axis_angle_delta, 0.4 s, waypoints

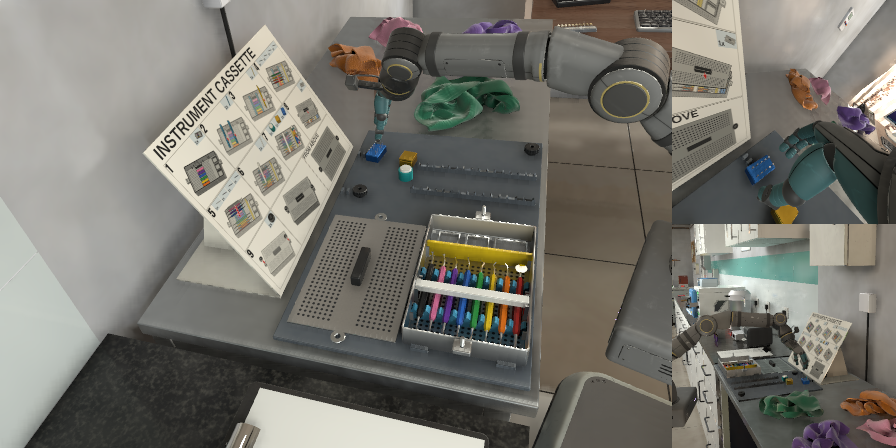R 665 34 87, 16 17 -97, 48 -87 -7, 50, tips 13 8 104, 18 71 105, 3 71 105. Base. Camera 189 779 642, 48 -57 -67, -82 -56 -11

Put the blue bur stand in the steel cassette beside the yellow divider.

position: 1.4 -1.1 -2.0; rotation: -0.06 -0.09 -0.99 19.5; gripper: 5.0; thumb: 0.0 0.0 0.0; index: 0.0 0.0 0.0
base: 0.0 0.0 0.0
